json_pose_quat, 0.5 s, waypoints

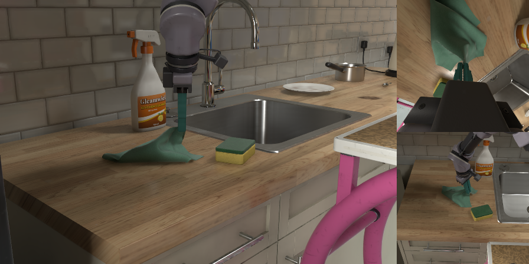R 656 269 980, 20 -17 -97, 71 -66 26, 2. Camera -56 944 1236, 67 -69 -27, -72 -70 0
{"arm": {"position": [0.656, 0.269, 0.980], "rotation": [0.116, 0.909, 0.396, 0.058], "gripper": 0.002}}

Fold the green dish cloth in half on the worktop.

{"arm": {"position": [0.644, 0.281, 0.996], "rotation": [0.132, 0.949, 0.282, 0.046], "gripper": 0.000}}
